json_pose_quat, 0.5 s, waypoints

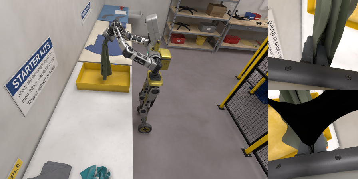R 555 -83 1292, 49 40 -77, 86 -12 49, 6. L 559 39 1314, 51 17 -84, -86 11 -50, 4. Base. Camera 359 1372 2010, -9 -72 -68, -99 2 11
{"right": {"position": [0.555, -0.083, 1.292], "rotation": [0.035, 0.667, 0.664, 0.336], "gripper": 0.006}, "left": {"position": [0.559, 0.039, 1.314], "rotation": [0.254, -0.655, 0.702, -0.116], "gripper": 0.004}, "base": [0.000, 0.000, 0.000]}

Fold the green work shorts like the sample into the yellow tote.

{"right": {"position": [0.554, -0.084, 1.288], "rotation": [0.027, 0.669, 0.662, 0.336], "gripper": 0.004}, "left": {"position": [0.559, 0.038, 1.311], "rotation": [0.256, -0.653, 0.705, -0.107], "gripper": 0.005}}
